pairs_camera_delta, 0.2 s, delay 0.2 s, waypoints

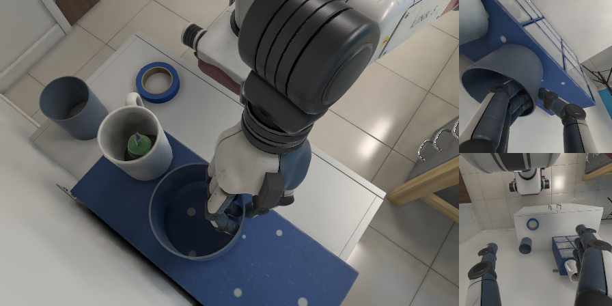R -85 -462 362, 2 32 95, 80 57 -21, 126, tips 0 -75 145, 23 74 147, 0 74 147, -23 74 147. L 14 69 408, -16 61 77, 98 5 17, 0, tips 0 12 144, 23 -8 147, 0 -4 145, -23 -10 146. Camera 776, -2 -32 -95

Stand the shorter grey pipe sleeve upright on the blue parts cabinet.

R: position x=+0 y=+0 z=+0 | L: position x=+0 y=+3 z=+9 rotation rx=+0.3 ry=+0.6 rz=-0.2 thumb thumb_x=+0 thumb_y=-17 thumb_z=-7 index index_x=+0 index_y=+17 index_z=-9 middle middle_x=+0 middle_y=+7 middle_z=-3 ring ring_x=+0 ring_y=+13 ring_z=-6
